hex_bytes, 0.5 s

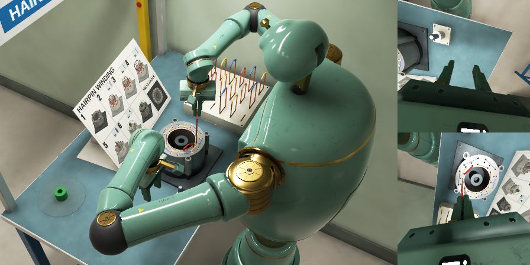R 13 1077 1058, 0 100 1, -100 0 -2, 2. L -116 1113 770, 1 100 0, -49 0 -87, 44. Base. Camera 1334, 1 74 67, 100 -2 0

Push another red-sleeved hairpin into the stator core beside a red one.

7FC801A5D800800800FEE80080080080080080099C800800800
